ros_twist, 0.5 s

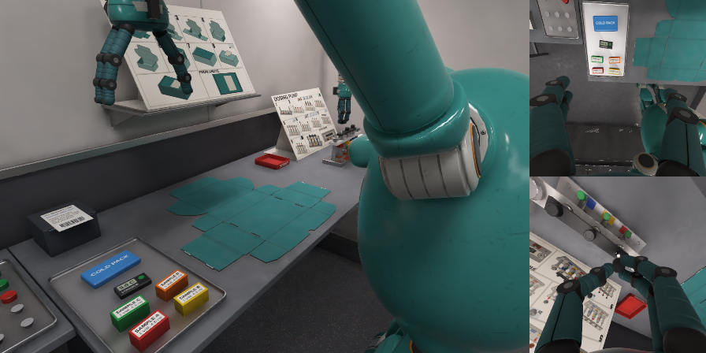R 484 -552 184, -1 -1 -100, -65 76 0, 6, tips 0 -13 145, 12 12 146, -12 8 146. L 396 378 397, 1 1 -100, 0 -100 -1, 126, tips 0 75 145, 12 -74 147, -12 -74 147. Base. Camera -76 670 461, 58 -72 -38, -78 -62 0

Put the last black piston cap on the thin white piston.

right_twist: {linear: {x: 0.000, y: -0.001, z: -0.026}, angular: {x: 0.07, y: 0.00, z: 0.00}}
right_gripper: {position: 0.000}
right_thumb: {thumb_x: 0.000, thumb_y: 0.000, thumb_z: 0.000}
right_index: {index_x: 0.000, index_y: 0.000, index_z: 0.000}
right_middle: {middle_x: 0.000, middle_y: 0.000, middle_z: 0.000}
left_twist: {linear: {x: 0.000, y: 0.000, z: 0.000}, angular: {x: 0.00, y: 0.00, z: 0.00}}
left_gripper: {position: 0.126}
left_thumb: {thumb_x: 0.000, thumb_y: 0.000, thumb_z: 0.000}
left_index: {index_x: 0.000, index_y: 0.000, index_z: 0.000}
left_middle: {middle_x: 0.000, middle_y: 0.000, middle_z: 0.000}
cmd_vel: {linear: {x: 0.000, y: 0.000}, angular: {z: 0.000}}
